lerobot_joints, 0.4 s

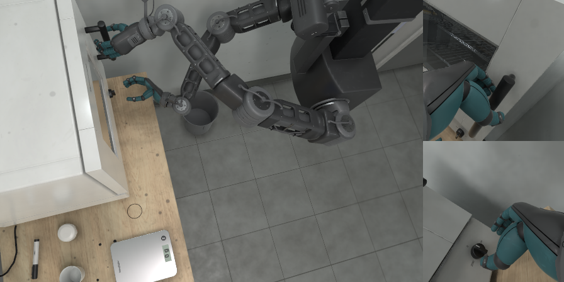R joints 63 7 -92 64 -20 -91 -163, 727 -65 972, 99 10 0, 10 -99 -3, 56, tips 16 12 124, 20 82 125, 4 83 125, -12 81 122. L joints 111 -6 -94 50 51 -69 139, 754 -110 1293, 68 -51 -53, -59 -80 0, 43, tips 15 -19 124, 21 -76 125, 4 -78 125, -12 -77 121. Torso joints 340. Base. Camera 608 504 2235, -14 -25 -96, -98 15 10
{"right_j1.pos": 63.5, "right_j2.pos": 7.2, "right_j3.pos": -91.7, "right_j4.pos": 64.0, "right_j5.pos": -20.4, "right_j6.pos": -90.9, "right_j7.pos": -163.1, "right_grip.pos": 58, "right_thumb_x.pos": 16.3, "right_thumb_y.pos": 11.7, "right_thumb_z.pos": 124.2, "right_index_x.pos": 20.4, "right_index_y.pos": 82.3, "right_index_z.pos": 124.9, "right_middle_x.pos": 4.2, "right_middle_y.pos": 82.9, "right_middle_z.pos": 125.0, "right_ring_x.pos": -12.2, "right_ring_y.pos": 81.5, "right_ring_z.pos": 121.7, "left_j1.pos": 110.7, "left_j2.pos": -6.1, "left_j3.pos": -94.0, "left_j4.pos": 50.0, "left_j5.pos": 51.2, "left_j6.pos": -69.1, "left_j7.pos": 138.6, "left_grip.pos": 45, "left_thumb_x.pos": 15.1, "left_thumb_y.pos": -19.0, "left_thumb_z.pos": 124.3, "left_index_x.pos": 20.8, "left_index_y.pos": -76.1, "left_index_z.pos": 125.1, "left_middle_x.pos": 4.3, "left_middle_y.pos": -77.9, "left_middle_z.pos": 125.3, "left_ring_x.pos": -12.2, "left_ring_y.pos": -77.1, "left_ring_z.pos": 121.5, "t1.pos": 339.6, "forward.pos": 0.0, "left.pos": 0.0, "turn_left.pos": 0.0}

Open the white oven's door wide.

{"right_j1.pos": 59.3, "right_j2.pos": 15.9, "right_j3.pos": -95.2, "right_j4.pos": 88.0, "right_j5.pos": -22.6, "right_j6.pos": -105.9, "right_j7.pos": -166.5, "right_grip.pos": 58, "right_thumb_x.pos": 15.5, "right_thumb_y.pos": 11.6, "right_thumb_z.pos": 124.3, "right_index_x.pos": 20.4, "right_index_y.pos": 82.4, "right_index_z.pos": 124.8, "right_middle_x.pos": 4.4, "right_middle_y.pos": 82.9, "right_middle_z.pos": 124.9, "right_ring_x.pos": -12.2, "right_ring_y.pos": 83.3, "right_ring_z.pos": 121.8, "left_j1.pos": 109.3, "left_j2.pos": -8.3, "left_j3.pos": -93.5, "left_j4.pos": 46.3, "left_j5.pos": 49.7, "left_j6.pos": -67.7, "left_j7.pos": 137.7, "left_grip.pos": 33, "left_thumb_x.pos": 15.1, "left_thumb_y.pos": -24.3, "left_thumb_z.pos": 124.3, "left_index_x.pos": 20.8, "left_index_y.pos": -69.5, "left_index_z.pos": 125.0, "left_middle_x.pos": 4.3, "left_middle_y.pos": -69.1, "left_middle_z.pos": 125.3, "left_ring_x.pos": -12.2, "left_ring_y.pos": -68.8, "left_ring_z.pos": 121.5, "t1.pos": 339.3, "forward.pos": -0.2, "left.pos": -0.1, "turn_left.pos": 0.0}
